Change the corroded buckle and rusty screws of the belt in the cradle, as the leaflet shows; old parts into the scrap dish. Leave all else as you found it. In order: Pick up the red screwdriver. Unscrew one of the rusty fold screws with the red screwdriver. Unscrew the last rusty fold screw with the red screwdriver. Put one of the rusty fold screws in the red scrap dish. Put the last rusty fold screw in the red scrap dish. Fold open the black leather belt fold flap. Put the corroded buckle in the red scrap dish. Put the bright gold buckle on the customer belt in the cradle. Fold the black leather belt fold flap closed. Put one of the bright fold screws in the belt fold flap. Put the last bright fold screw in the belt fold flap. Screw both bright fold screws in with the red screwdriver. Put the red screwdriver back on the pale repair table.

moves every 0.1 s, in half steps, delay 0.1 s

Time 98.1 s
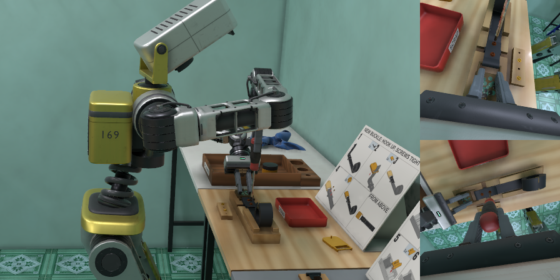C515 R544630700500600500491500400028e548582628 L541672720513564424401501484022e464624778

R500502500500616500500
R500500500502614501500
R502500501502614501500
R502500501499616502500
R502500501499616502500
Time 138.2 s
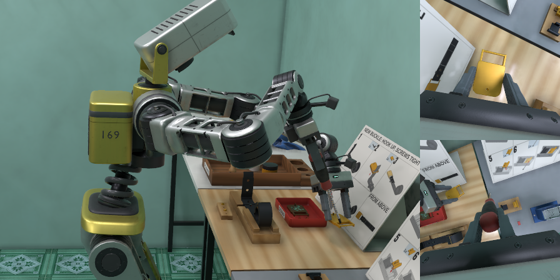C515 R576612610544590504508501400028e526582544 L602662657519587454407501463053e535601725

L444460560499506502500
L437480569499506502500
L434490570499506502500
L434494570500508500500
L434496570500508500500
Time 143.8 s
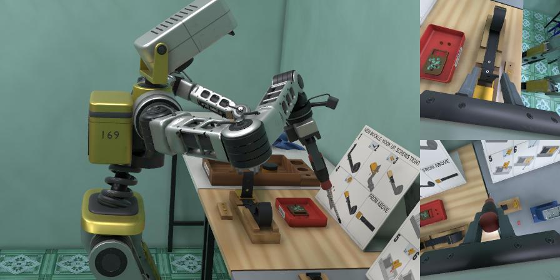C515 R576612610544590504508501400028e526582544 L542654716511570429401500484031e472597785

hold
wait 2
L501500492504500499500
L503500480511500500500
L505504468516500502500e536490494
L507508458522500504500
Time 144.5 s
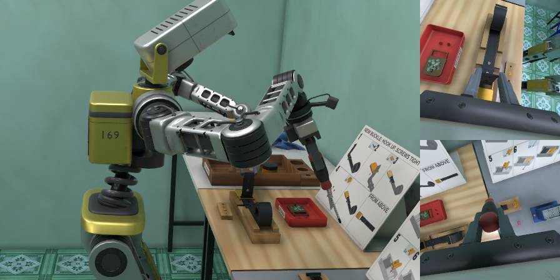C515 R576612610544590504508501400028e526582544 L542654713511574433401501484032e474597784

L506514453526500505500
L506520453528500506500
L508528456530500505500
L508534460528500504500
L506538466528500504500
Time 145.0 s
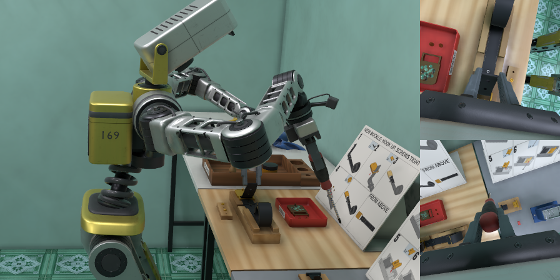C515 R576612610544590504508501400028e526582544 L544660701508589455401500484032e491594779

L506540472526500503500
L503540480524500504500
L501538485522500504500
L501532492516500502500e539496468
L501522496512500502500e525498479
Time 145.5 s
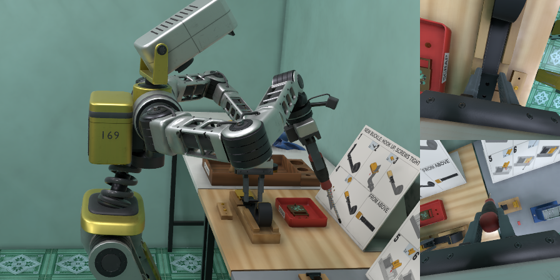C515 R576612610544590504508501400028e526582544 L545670694504597477401500484032e509594768

L501512498e513504488
L501508498504500501500
hold
L498504499
L498504499500500500500
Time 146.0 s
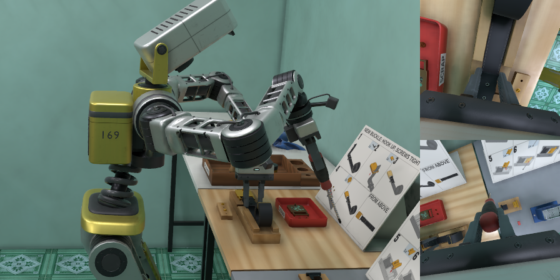C515 R576612610544590504508501400028e526582544 L545673694503598482401500484032e513594765

L498502499502500501500
L500502500
hold
L500502500
L500502500500500500510
hold
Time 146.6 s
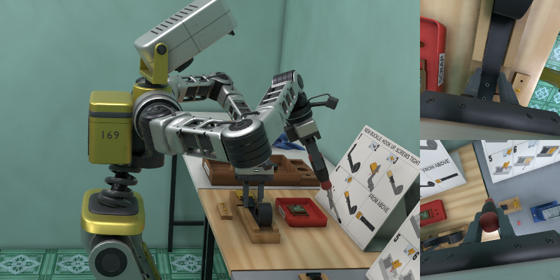C515 R576612610544590504508501400028e526582544 L545674694503598483401500484032e514594764

hold
hold
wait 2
L500480500
L495464502503500499469
L467474509508506501500
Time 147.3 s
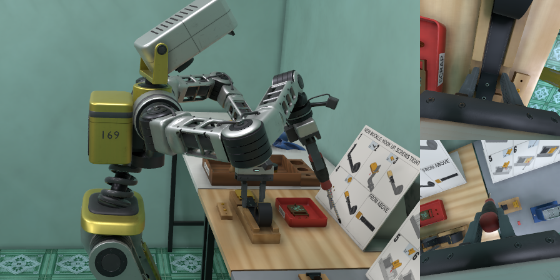C515 R576612610544590504508501400028e526582544 L545672694503598483401500484042e514594764

L438492518515512501500
L424508521519516501500
L426516522518516502500
L443516517514512503500e501500498
L462512512510508502500e503498499
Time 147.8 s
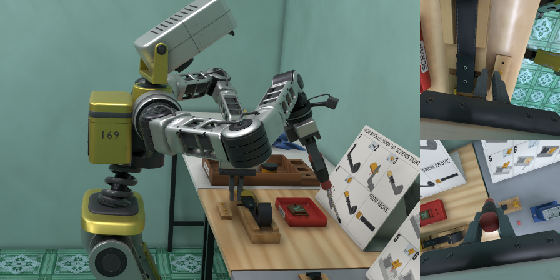C515 R576612610544590504508501400028e526582544 L530671698501600496400501495011e511591767

Re499500497 L482506504e505498498
hold
L500500500
hold
L500502500
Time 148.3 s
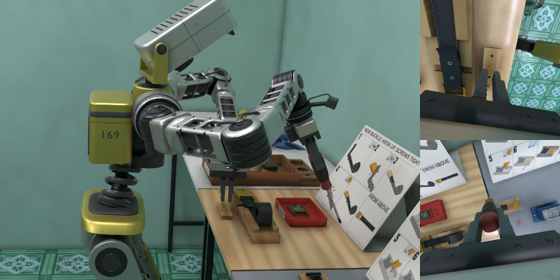C515 R576612610544590504508501400028e526582544 L524672700501600500400501499011e512591766

L498518499
L499534497
L499534497
L498528499
L500516500
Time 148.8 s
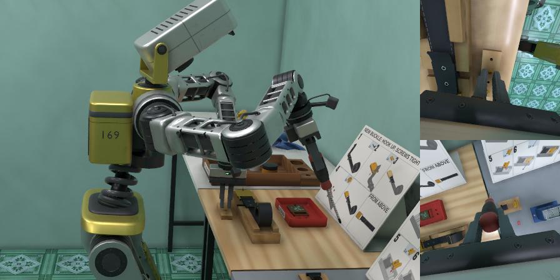C515 R576612610544590504508501400028e526582544 L524678700500600500400500499011e513594765

hold
L500502500500500500497
hold
hold
hold
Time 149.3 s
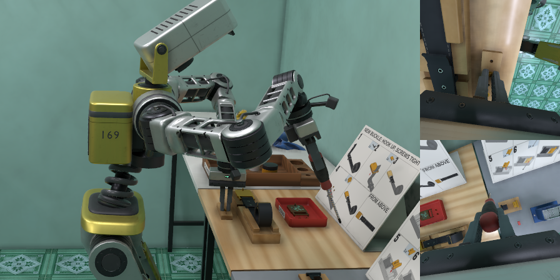C515 R576612610544590504508501400028e526582544 L524679700501600500400501499008e513595765

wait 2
L500482500
L500462500499498502500
L504442499500482500500
L509438499500460500500
L515460501500436500500e494482504
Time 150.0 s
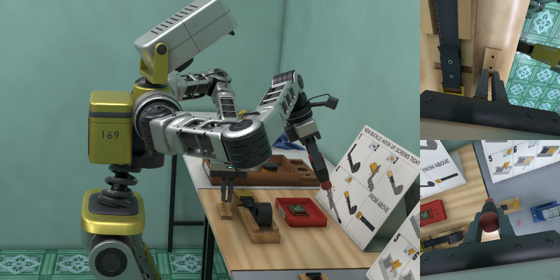C515 R576612610544590504508501400028e526582544 L525668699500600500401500484008e511590767

L518488502500420500500e501494498
L521500501500412500500e503504497
L522502499500410500500e503510499
Re498496499 L522500499500412500500e504508499
L521498501500412500500e503506497
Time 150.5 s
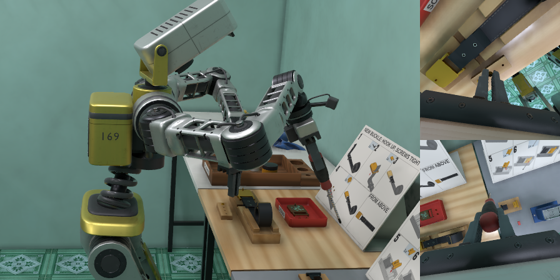C515 R576612610544590504508501400028e526582544 L531667700500600500444500417008e512591766

L521502501500410500500e502506501
L521504501500410500500e503508497
L521500501501412498500
L519500501501412498500
L520500499500412500500
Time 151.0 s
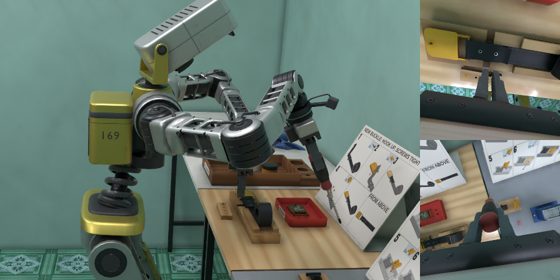C515 R576612610544590504508501400028e526582544 L536667700500600500526500403008e513593765

L521500501500410500500
L521500501500410500500e506500496
L519502501500412500500
L519500501500416500500
L519500501500424500500
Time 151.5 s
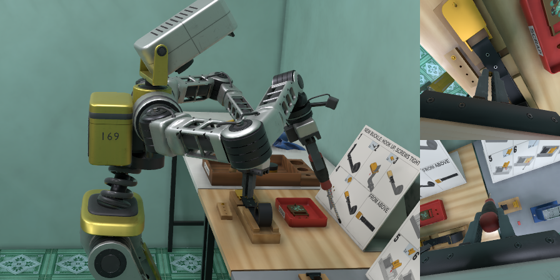C515 R576612610544590504508501400028e526582544 L541667700500600500585500448008e514594764

L513500500500442500500
L508500501501460498500
L504500499501480498500
L502500501500494500500
L500500500
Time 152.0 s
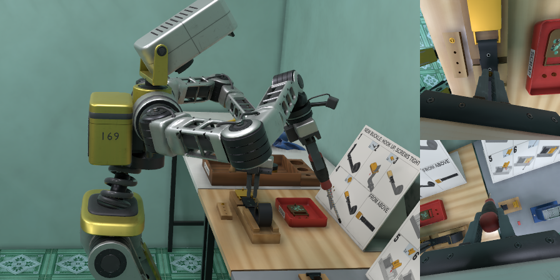C515 R576612610544590504508501400028e526582544 L544667700500600500599500485008e514596764

hold
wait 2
L499512497
L499524497
L501524498
L500516500
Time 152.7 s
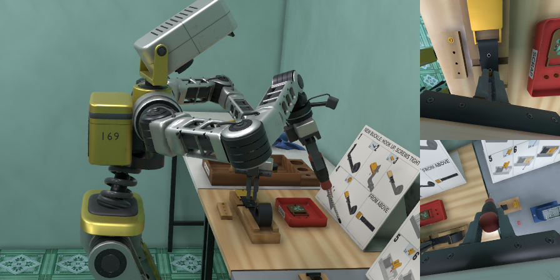C515 R576612610544590504508501400028e526582544 L544670700500600500599500485008e515597763

L500512500
L500510500
hold
L500502500500508500500
L500502500500548500500e503490497
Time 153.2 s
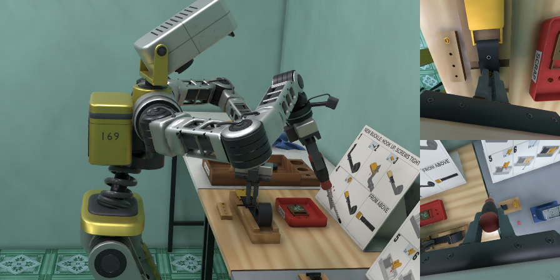C515 R576612610544590504508501400028e526582544 L544673700500600500599500485008e515599763

L500502500500592500500
L500502500500612500500
L500502500500614500500
L500502500499614502500e503488499
L500502500499616502500
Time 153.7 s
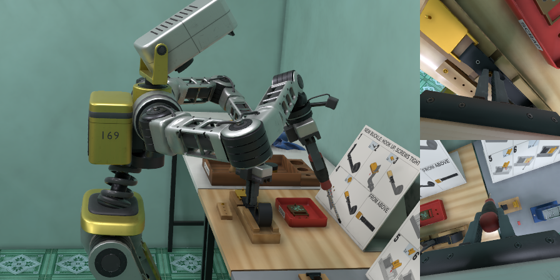C515 R576612610544590504508501400028e526582544 L544673700500600500559500419008e515596762

L500502500500616500500
L500502500500614500500e503490499
L500502500500614500500
L500502500500614500500
L500502500500614500500e505490498
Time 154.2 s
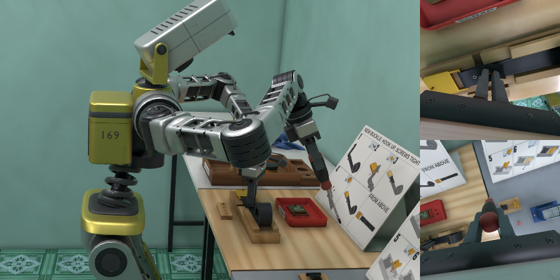C515 R576612610544590504508501400028e526582544 L544673700500600500456500410008e516594762

L500502500500616500500
L500502500500616500500
L500502500500614500500
L500502500499614502500e504488495
L500502500499616502500
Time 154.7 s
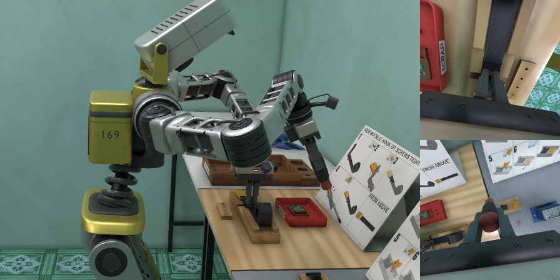C515 R576612610544590504508501400028e526582544 L544673700500600500400500498008e517592761

L500502500500616500500
L500502500500614500500
L500502500500614500500
L500502500500614500500e505488493
L500502500500614500500
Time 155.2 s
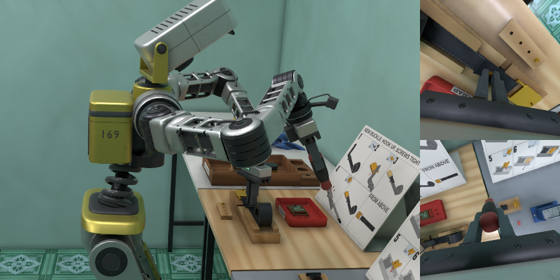C515 R576612610544590504508501400028e525581543 L544673700500600500452500588008e517589761

L500502500500616500500
L500502500500616500500
L500502500502606501500
L500502500502566501500
hold
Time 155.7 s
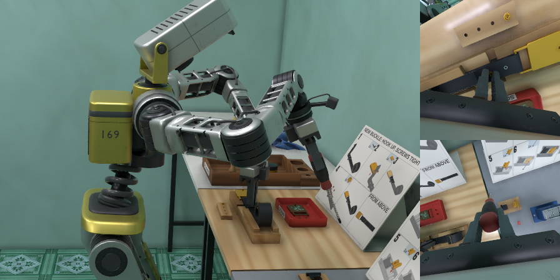C515 R576612610544590504508501400028e525581543 L544673700500600500554500584008e518587760

hold
L500502500500500500500
hold
hold
L500502500500498500510
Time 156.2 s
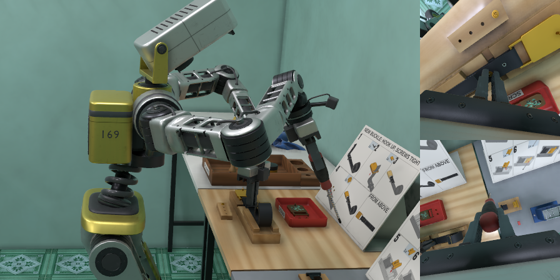C515 R576612610544590504508501400028e525581543 L544673700500600500563500578008e518587759

hold
hold
hold
L500498500
L500480500
L497462501500492500493
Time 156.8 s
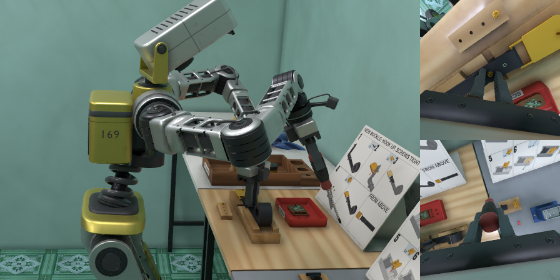C515 R576612610544590504508501400028e525581543 L544673700500600500562500578018e518587760

L487466508500460500500e484478514
L476484515500428500500e481486518
L470500517500412500500e480498520
L470508519500408500500e480506520
L470510519500406500500e480510520
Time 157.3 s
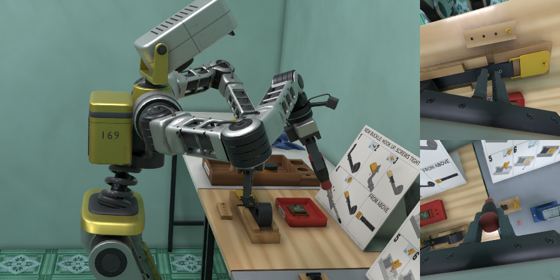C515 R576612610544590504508501400028e526582544 L540667702500600500520500598011e514584763

L468510518500406500500e477510523
L468512518500406500500e478512520
L470512519500404500500
L470510519500404500500
L468510518500406500500
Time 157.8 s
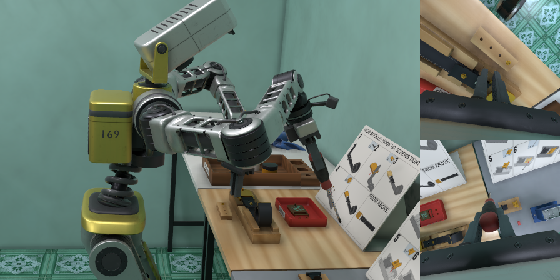C515 R576612610544590504508501400028e525581543 L531670707500600500436500577011e507587770

L470508517500410500500
L473508516500416500500e475508516
L478508513500436500500
L487504508500458500500
L494502504500478500500
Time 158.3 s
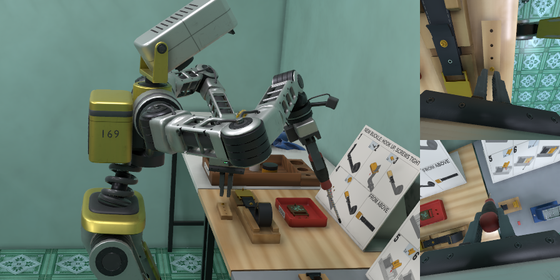C515 R576612610544590504508501400028e525581543 L523672712500600500400500509011e500590775

hold
hold
L498516499500500500500
L498532499
L500534500
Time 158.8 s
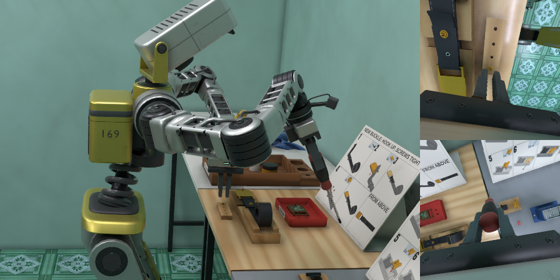C515 R576612610544590504508501400028e525581543 L523674712500600500400500499011e499592775

L500526500
L500514500
hold
L500502500500500500497
hold
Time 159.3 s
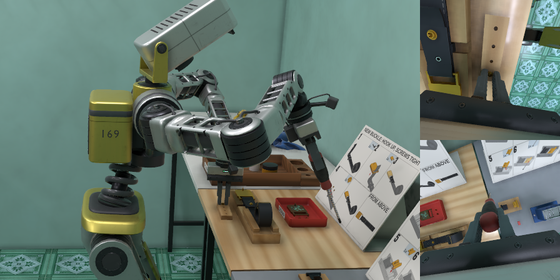C515 R576612610544590504508501400028e525581543 L523680712500600500400500499011e501595774

hold
hold
L500482500
L500460500500496500500
L504442499500480500500
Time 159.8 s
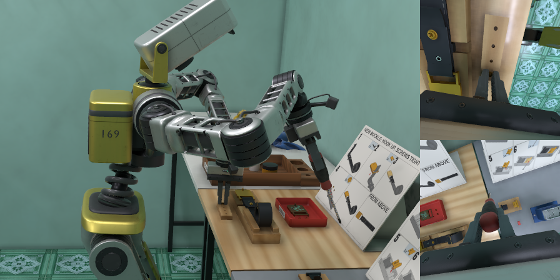C515 R576612610544590504508501400028e525581543 L523678712500600500400500499008e500594775

L511438498500458500500
L516462497500434500500e500480500
L518488496500418500500
L521500495500410500500
L521500495500408500500
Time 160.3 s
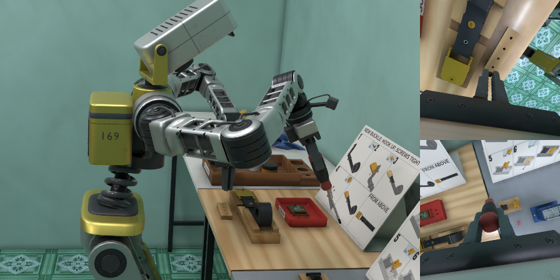C515 R576612610544590504508501400028e526582544 L526667712500600500412500453008e499589775

L518502496500410500500
L518502496500410500500e514500490
L521500495500410500500
L521502495500410500500
L520502497500408500500
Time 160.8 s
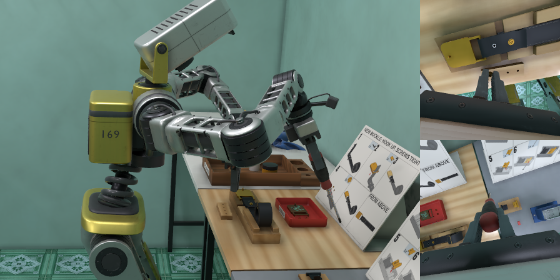C515 R576612610544590504508501400028e525581543 L531667710500600500478500402008e503591773

L521500495500408500500
L521500495500410500500e514504490
L521500495501410498500e514500490
L521500495501410498500e512500491
L521500495500410500500
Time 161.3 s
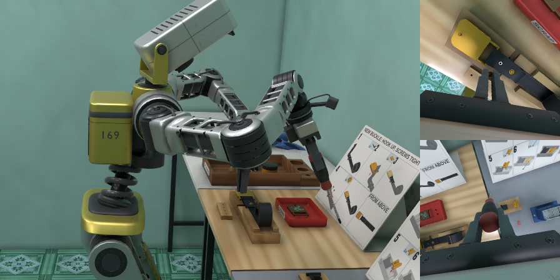C515 R576612610544590504508501400028e526582544 L537667709500600500561500420008e506593771

L518500496500414500500
L518502498500420500500
L514502497500438500500
L510500497500460500500
L504498499500480500500
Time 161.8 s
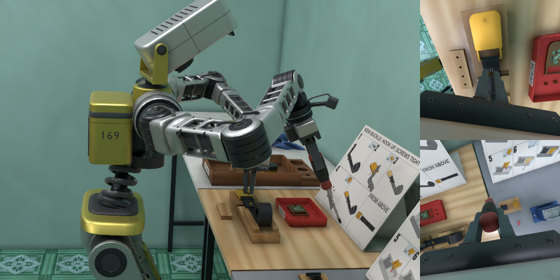C515 R576612610544590504508501400028e526582544 L542668708500600500599500484008e508595769

L500500500
hold
hold
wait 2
L500512500
L501522498
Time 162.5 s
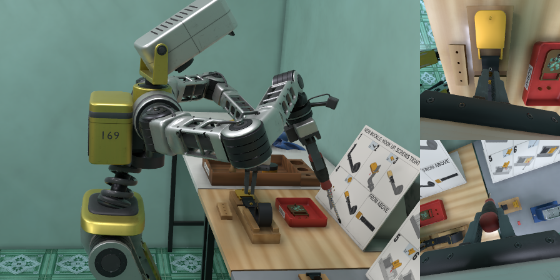C515 R576612610544590504508501400028e526582544 L543668708500600500600500492008e509595769

L501522498500498500500
L502516501
L500512500
L498510499
L500506500
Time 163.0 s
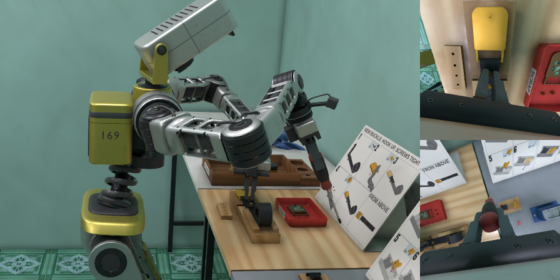C515 R576612610544590504508501400028e526582544 L543672708500600500600500493008e509597768

L500502500500508500500
L500502500500548500500e503492499
L500502500500592500500
L500502500500612500500
L500502500500616500500e503490499
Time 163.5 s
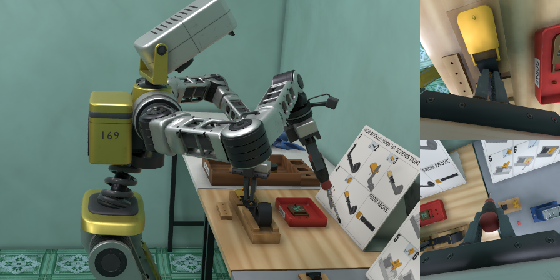C515 R576612610544590504508501400028e526582544 L543673708500600500591500459008e509596768

L500502500500616500500
L500502500500616500500e503490499
L500502500500616500500
L500502500500614500500e503490499
L500502500500614500500
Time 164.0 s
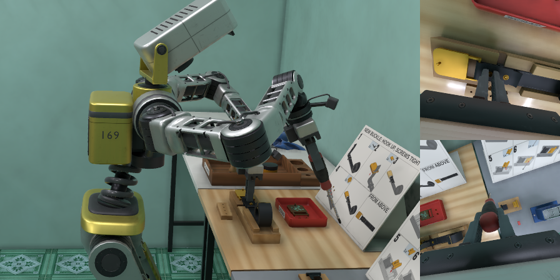C515 R576612610544590504508501400028e526582544 L543673708500600500505500400008e510594767

L500502500499616502500
L500502500499616502500e504488495
L500502500500614500500
L500502500500614500500
L500502500500614500500
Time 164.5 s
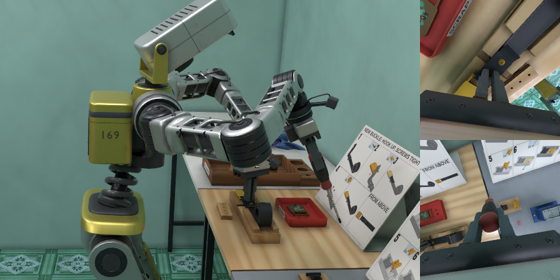C515 R576612610544590504508501400028e526582544 L543673708500600500409500459008e511591767

L500502500500614500500e503488497
L500502500500616500500
L500502500500616500500
L500502500499614502500
L500502500499614502500
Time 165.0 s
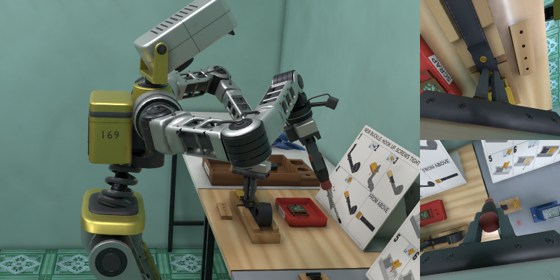C515 R576612610544590504508501400028e526582544 L543673708500600500415500553008e512589766

L500502500500614500500e504490495
L500502500500614500500
L500502500500616500500
L500502500500616500500
L500502500500606500500e504492495
